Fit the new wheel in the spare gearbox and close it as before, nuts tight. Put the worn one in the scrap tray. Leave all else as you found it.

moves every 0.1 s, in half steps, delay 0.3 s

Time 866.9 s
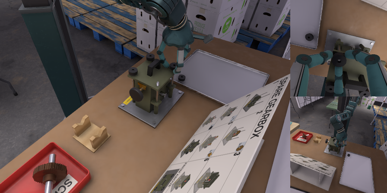C545 R526601391500600500422500438028t500478653i520512653m481511653e472544433

R500498502498542500500t500515493m519489489
R498498502498560500500
R498498502500566500500
R498498502500568500500t500517491i476486485m522487486
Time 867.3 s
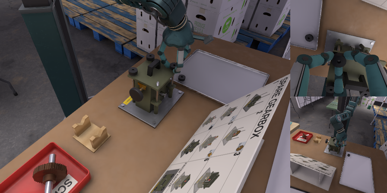C545 R526602391500600500416500445025t500480651i519511651m482510651e470545435

R498498502500568500500t500520490i473484483m525486484
R498498502500568500500t500522488i471483480m527484481
R498498502500566500500
R498498504498566500500
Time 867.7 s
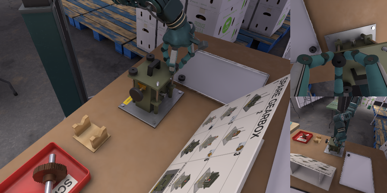C545 R526602391500600500400500492024t500480651i519511651m483510651e466549442

R498496504498568500500
R498496502500552500500
R498496504500524500500
hold
